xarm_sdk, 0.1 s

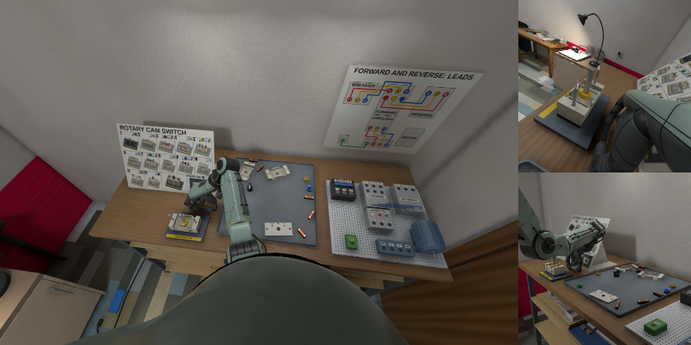R 477 344 3, -25 -3 -97, -11 99 0, 24, tips 23 27 129, 22 85 130, 8 53 78, -13 50 69. Base. Camera 103 16 833, 60 13 -79, 21 -98 0
arm.set_servo_cartesian([477.4, 343.9, 2.5, -179.8, -14.9, -173.8])
arm.set_gripper_position(174)
arm.move_thumb(22.7, 26.8, 128.6)
arm.move_index(22.3, 85.4, 130.3)
arm.move_middle(8.4, 53.4, 78.0)
arm.move_ring(-13.5, 50.3, 69.2)
base.move(0.0, 0.0, 0.0)

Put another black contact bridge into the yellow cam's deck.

arm.set_servo_cartesian([477.3, 343.9, 5.8, -179.8, -15.0, -173.8])
arm.set_gripper_position(64)
arm.move_thumb(22.9, 30.2, 127.7)
arm.move_index(23.4, 81.5, 129.2)
arm.move_middle(8.3, 53.4, 77.9)
arm.move_ring(-13.5, 50.4, 69.1)
